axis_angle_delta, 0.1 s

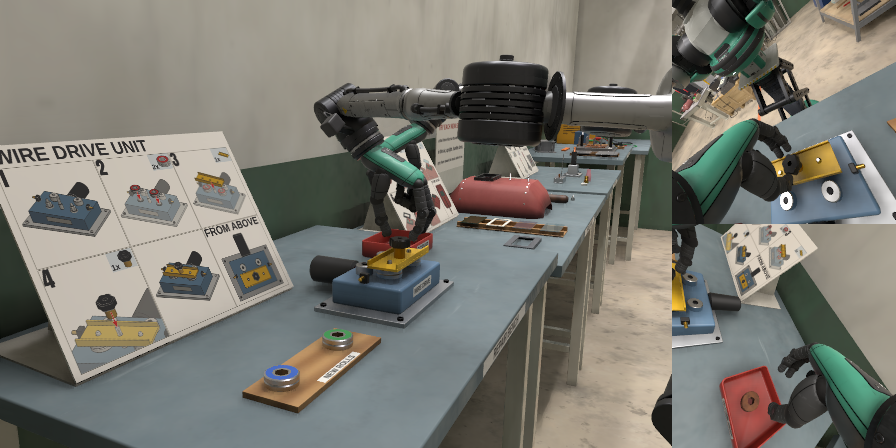R 680 -37 139, 0 0 -100, 67 74 0, 46, tips 15 16 125, 24 78 126, 6 77 126, -10 41 66, -21 39 59. L 524 213 115, 0 0 -100, 94 35 0, 29, tips 8 -25 123, 24 -70 125, 6 -68 125, -10 -43 56, -22 -42 51. Base. Camera 57 1016 319, 58 -79 -20, -80 -59 0

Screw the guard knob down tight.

right position: 0.0 0.0 0.0; gripper: 4.7; thumb: 0.0 0.0 0.0; index: 0.0 0.0 0.0; ring: 0.0 0.0 0.0; little: 0.0 0.0 -0.1
left position: -1.4 1.3 3.5; rotation: 0.01 0.00 1.00 7.9; gripper: 5.2; thumb: 0.5 1.3 0.1; index: 0.0 -1.3 0.0; middle: 0.1 -1.4 0.0; ring: 0.0 0.2 0.4; little: 0.0 0.2 0.3
base: 0.0 0.0 0.0
